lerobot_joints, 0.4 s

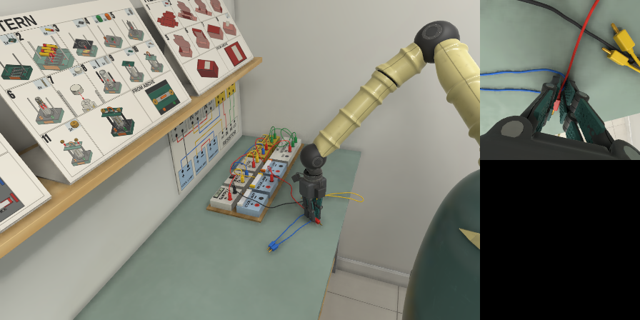R joints 128 29 31 118 -66 -45 -109, 628 -161 841, -6 1 -100, -19 -98 0, 11. Torso joints 599. Base. Camera 14 616 1647, 69 -52 -51, -63 -77 -6
{"j1.pos": 128.1, "j2.pos": 28.5, "j3.pos": 30.7, "j4.pos": 118.1, "j5.pos": -66.1, "j6.pos": -44.9, "j7.pos": -109.0, "grip.pos": 10, "t1.pos": 598.9, "forward.pos": 0.0, "left.pos": 0.0, "turn_left.pos": 0.0}

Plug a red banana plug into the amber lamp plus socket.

{"j1.pos": 131.3, "j2.pos": 29.1, "j3.pos": 31.4, "j4.pos": 118.8, "j5.pos": -64.7, "j6.pos": -46.9, "j7.pos": -110.5, "grip.pos": 0, "t1.pos": 599.0, "forward.pos": 0.0, "left.pos": 0.0, "turn_left.pos": 0.0}
